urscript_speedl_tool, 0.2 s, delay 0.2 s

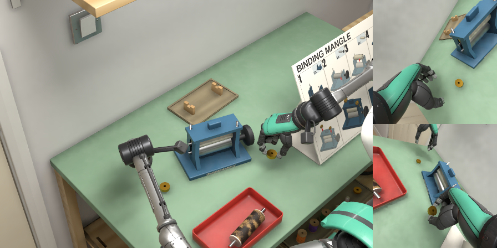R 234 1063 977, 0 100 0, -93 0 36, 12, tips 15 27 124, 15 66 126, 7 44 67, -10 41 60, -21 40 55. L -103 1064 910, 0 100 0, 14 0 -99, 56, tips 15 -11 124, 21 -82 126, 4 -82 125, -13 -83 121, -28 -85 109. Base. Camera 1967, 0 70 71, 100 -1 0

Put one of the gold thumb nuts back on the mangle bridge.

speedl(in_tool([-0.004, 0.039, -0.095, 0.00, 0.00, 0.00]), a=5) # right
rq_move(255) # right
set_thumb([0.000, 0.000, 0.000]) # right
set_index([0.000, 0.000, 0.000]) # right
set_middle([0.000, 0.000, 0.000]) # right
set_ring([0.000, 0.000, 0.000]) # right
set_little([0.000, 0.000, 0.000]) # right
speedl(in_tool([0.000, 0.000, 0.000, 0.00, 0.00, 0.00]), a=5) # left
rq_move(106) # left
set_thumb([0.000, 0.000, 0.000]) # left
set_index([0.000, 0.000, 0.000]) # left
set_middle([0.000, 0.000, 0.000]) # left
set_ring([0.000, 0.000, 0.000]) # left
set_little([0.000, 0.000, 0.000]) # left
set_base([0.000, 0.000, 0.00])
